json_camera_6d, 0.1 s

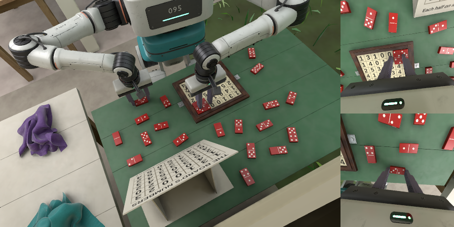R -123 -58 929, 7 35 93, -93 36 -7, 54. L 133 -43 869, 12 47 87, -89 43 -11, 33. Base. Camera 1574, -12 -47 -88
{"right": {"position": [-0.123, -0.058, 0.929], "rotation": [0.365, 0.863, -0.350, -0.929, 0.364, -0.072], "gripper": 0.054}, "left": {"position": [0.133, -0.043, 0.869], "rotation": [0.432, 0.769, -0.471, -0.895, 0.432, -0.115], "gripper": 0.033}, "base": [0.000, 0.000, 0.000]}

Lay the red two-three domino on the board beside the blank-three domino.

{"right": {"position": [-0.123, -0.058, 0.929], "rotation": [0.365, 0.862, -0.352, -0.929, 0.364, -0.072], "gripper": 0.044}, "left": {"position": [0.132, -0.043, 0.869], "rotation": [0.432, 0.769, -0.471, -0.895, 0.432, -0.115], "gripper": 0.041}, "base": [0.000, 0.000, 0.000]}
